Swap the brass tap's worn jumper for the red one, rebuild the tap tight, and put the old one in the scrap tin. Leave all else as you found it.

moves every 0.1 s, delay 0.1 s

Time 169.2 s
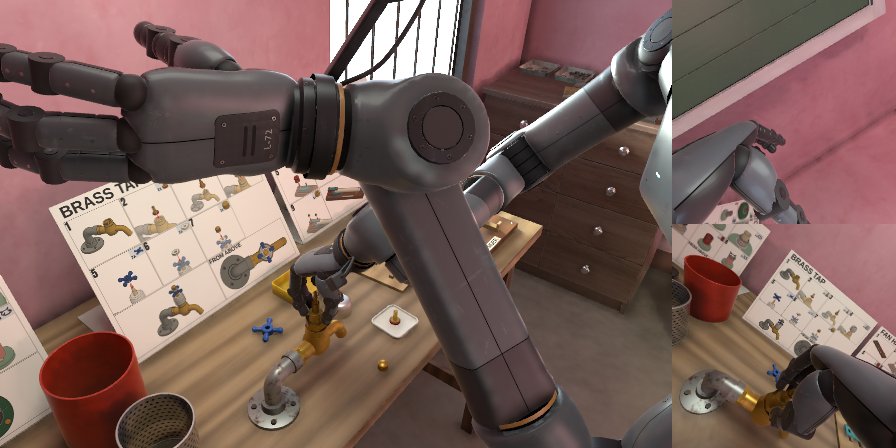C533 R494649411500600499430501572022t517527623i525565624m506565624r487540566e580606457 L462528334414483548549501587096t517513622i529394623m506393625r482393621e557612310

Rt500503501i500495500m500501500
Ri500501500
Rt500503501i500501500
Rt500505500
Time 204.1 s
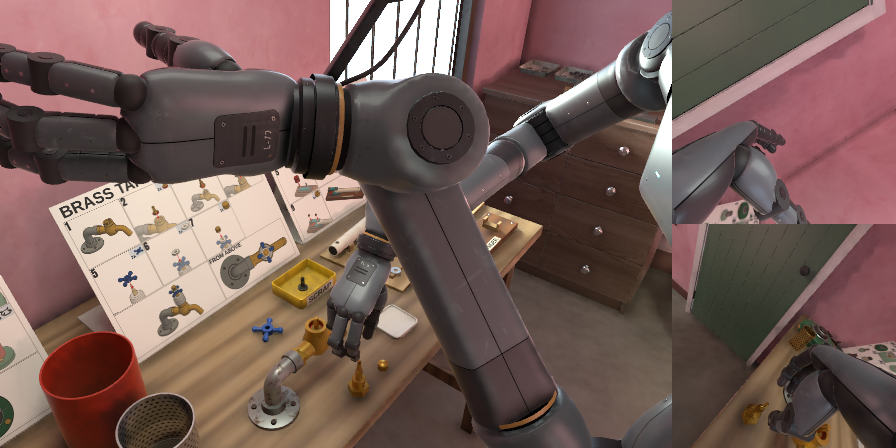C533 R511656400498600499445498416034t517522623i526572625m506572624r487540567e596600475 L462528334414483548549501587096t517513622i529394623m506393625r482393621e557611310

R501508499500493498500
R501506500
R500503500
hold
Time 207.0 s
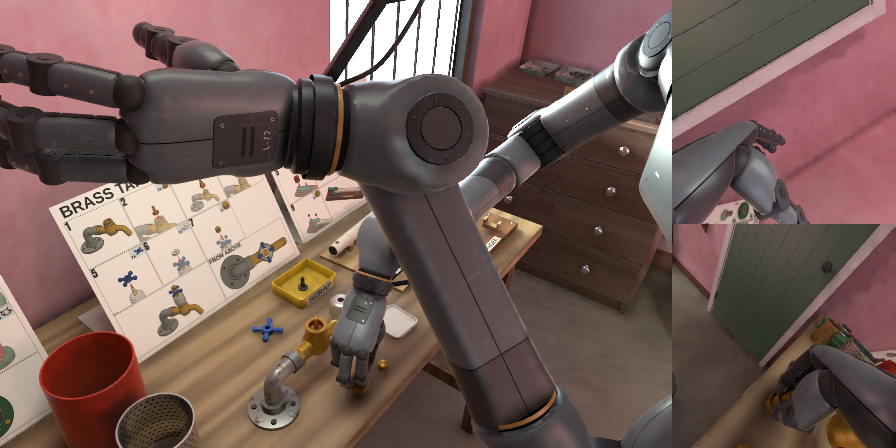C533 R513672400500600500454500411012t517533623i525559625m506564624r487540564e593602472 L462528334414483548549501587096t517513622i529394623m506393625r482393621e557612310

R500482501500486505500t501513496i499492497m500492497r500500497
R500481500500484506500t502515495m500492497r500500497
R500481501500483507500t502517494i499492497m500491496
R499482501501483506500r500501498
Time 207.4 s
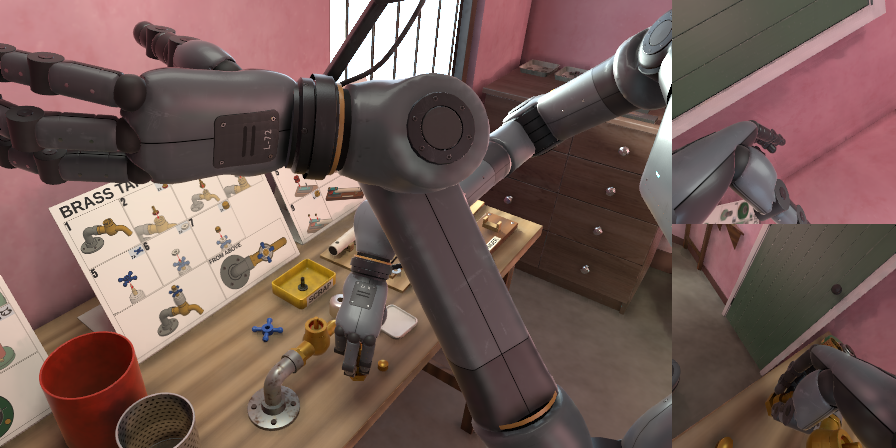C533 R513664400492600499472497404012t516532623i525558624m506563625r487540560e590597475 L462528334414483548549501587096t517513622i529394623m506393625r482393621e557611310

R499482502501483505500r500501498
R498483502502483505500
R497483502502483505500
R497483502502483504500r500501499
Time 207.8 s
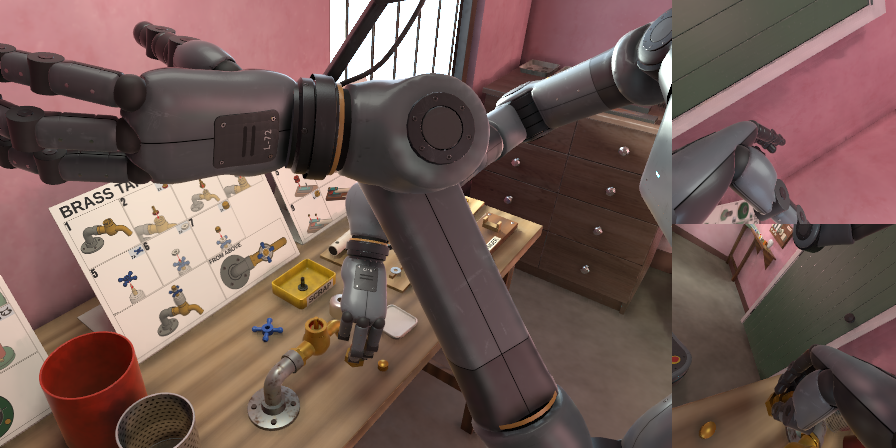C533 R512656401483598497501498400011t517533623i525558624m506563624r487541557e585590478 L462528334414483548549501587096t517513622i529394623m506393625r482393621e558612310

R496483503503482502500
R495484504504482501500
R494485504504483501500
R493485504504483500500
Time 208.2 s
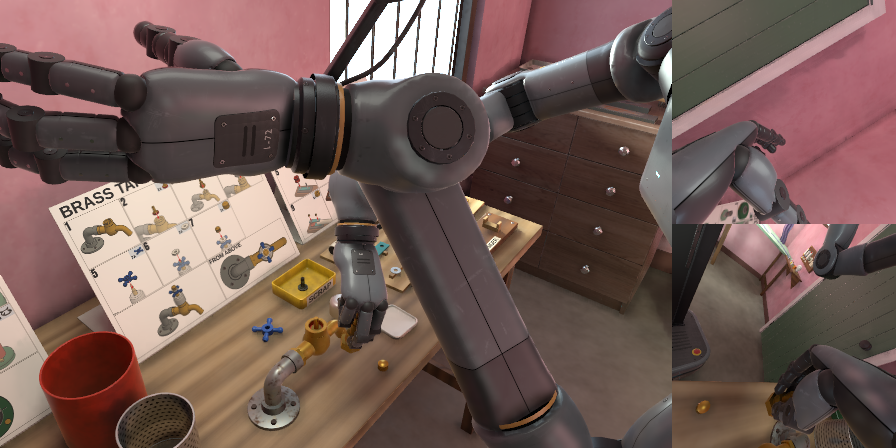C533 R510649402480598497528503404011t517533623i525558624m506563624r487542557e579586477 L462528334414483548549501587096t517513622i529394623m506393625r482393621e557611310

R492485505504483498500
R491486506504483497500
R489488506504482497500
R488490507504483496500
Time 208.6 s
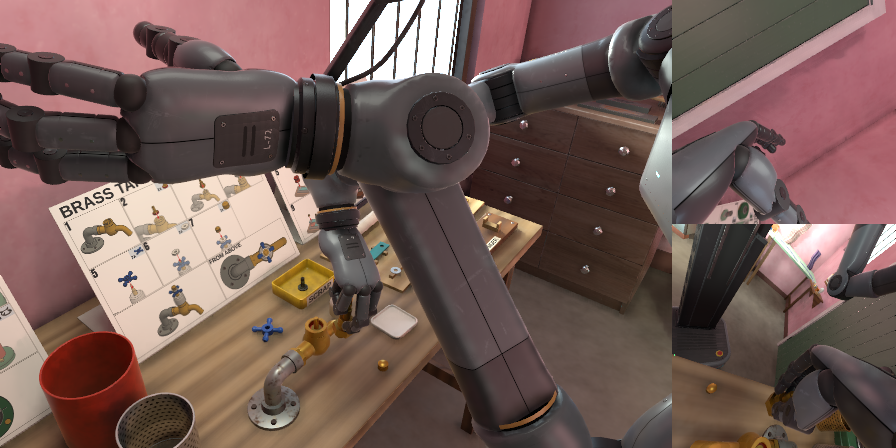C533 R506643405483599497552506415011t517533623i525558624m506563624r487542557e569582473 L462528334414483548549501587096t517513622i529394623m506393625r482393621e557611310

R487491508503483495500
R485493508503483494500
R484496509503483494500
R484499510503484494500
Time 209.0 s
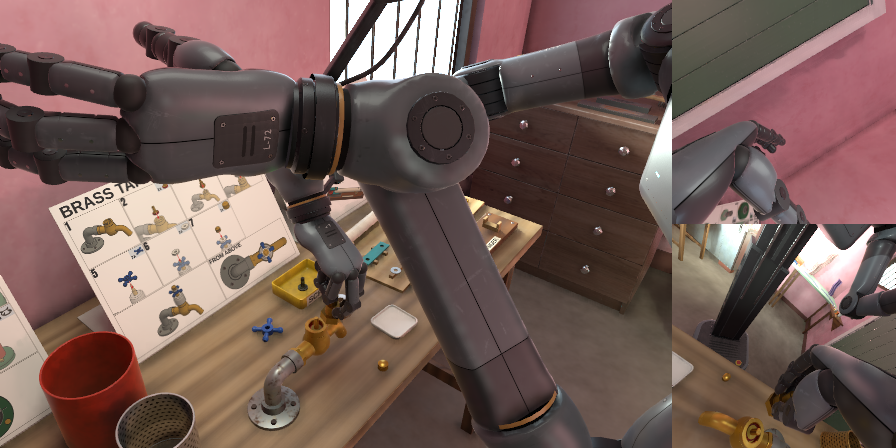C533 R501640407490599498570505429011t517533623i525558624m506563624r487542557e561579466 L462528334414483548549501587096t517513622i529394623m506393625r482393621e557611310

R485503509502485494500
R487506507502487496500
R492507504502492498500
R498506502501496499500
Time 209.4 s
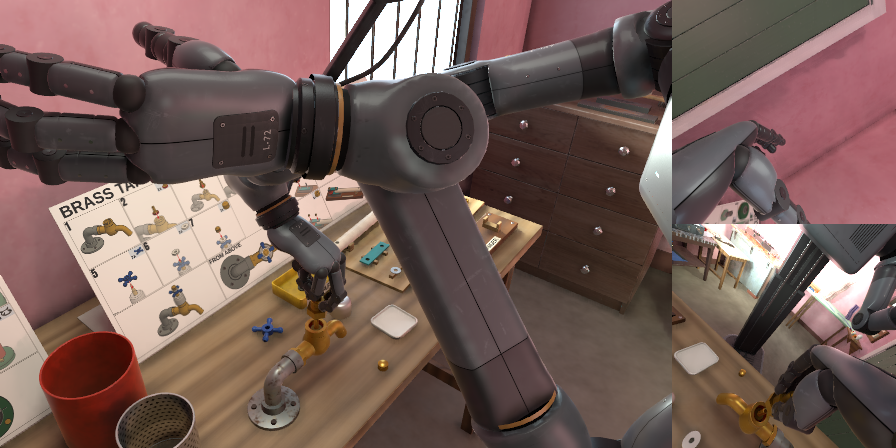C533 R494641411499600500585500448011t517533623i525558624m506563624r487542557e551575451 L462528333414483548549501587096t517513622i529394623m506393625r482393621e557611310

R500504501
hold
R500500500
hold
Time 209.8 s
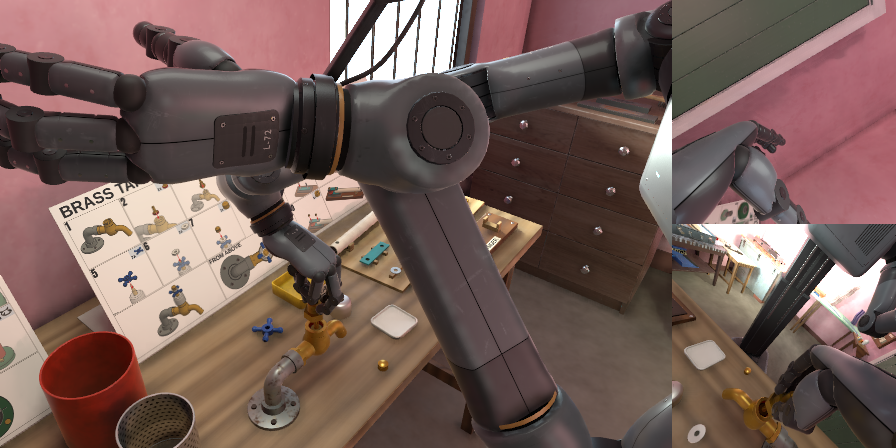C533 R494643412500600500587500450011t517533623i525558624m506563624r487542557e551575449 L462528334414483548549501587096t517513622i529394623m506393625r482393621e557611310

hold
R501500501499500500500
R502500504497500499500
R502500504497500499500
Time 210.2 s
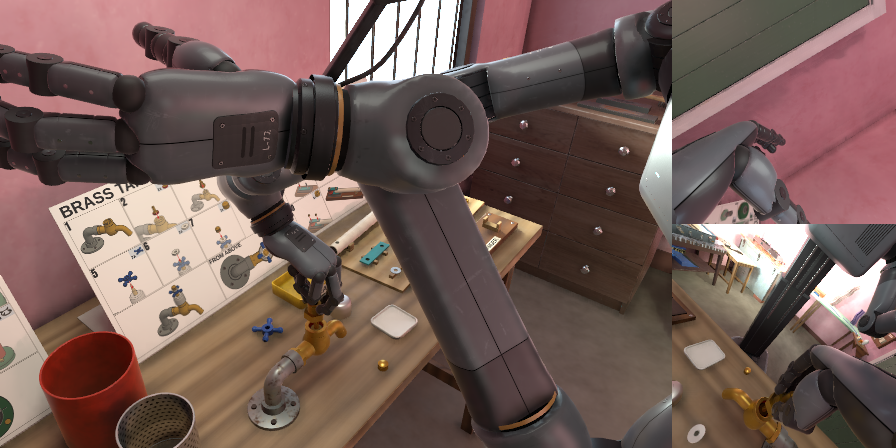C533 R494643412501600498587499450011t517533623i525558624m506563624r487542557e551576450 L462528333414483548549501587096t517513622i529394623m506393625r482393621e558611310

R501500502498500499500
R500501500
R500502499
R500504499
